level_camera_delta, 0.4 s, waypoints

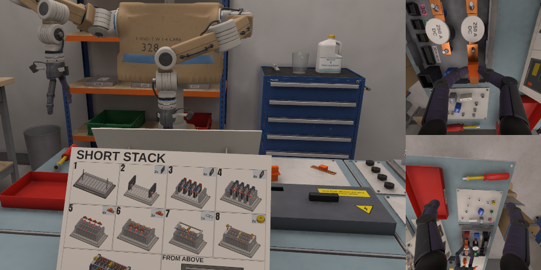R -488 312 1242, 0 100 0, 9 0 100, 126, tips 0 -74 146, 0 74 147. L -113 449 1180, 1 100 1, -9 1 -100, 14, tips 0 16 145, 0 -15 146. Base. Camera 537, 0 32 95, 100 -1 0

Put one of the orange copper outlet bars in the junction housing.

R501500500500500500500t500500500i500500500 L491514500499501501486t500472484i500543471 B500500500
